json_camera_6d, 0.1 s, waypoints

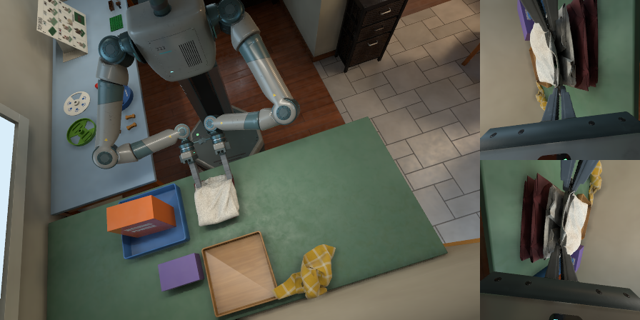R -194 117 1246, 28 95 10, -2 12 -99, 5. L -49 77 1239, 28 96 11, 3 -12 99, 6. Base. Camera 1244, -16 -37 -91
{"right": {"position": [-0.194, 0.117, 1.246], "rotation": [0.959, -0.278, -0.052, -0.021, 0.115, -0.993], "gripper": 0.005}, "left": {"position": [-0.049, 0.077, 1.239], "rotation": [-0.961, 0.272, 0.058, 0.026, -0.118, 0.993], "gripper": 0.006}, "base": [0.000, 0.000, 0.000]}

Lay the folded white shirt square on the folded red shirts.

{"right": {"position": [-0.194, 0.118, 1.246], "rotation": [0.959, -0.279, -0.052, -0.019, 0.120, -0.993], "gripper": 0.000}, "left": {"position": [-0.048, 0.077, 1.239], "rotation": [-0.960, 0.274, 0.061, 0.027, -0.125, 0.992], "gripper": 0.006}, "base": [0.000, 0.000, 0.000]}
